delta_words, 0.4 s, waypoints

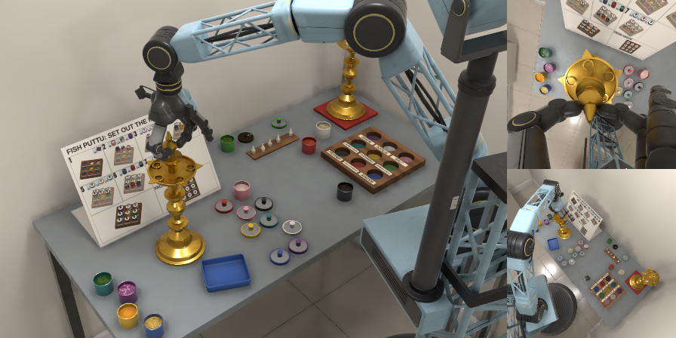R -191 936 1233, 0 100 -1, 57 1 82, 23, tips 0 -27 157, 30 107 171, 0 19 156, -30 99 175. Base. Camera 1284, 0 63 78, 100 0 0

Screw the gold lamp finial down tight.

R left 1 away 2 cw 3 close 16t500511495i500500499m500488494r500497501 B500500500
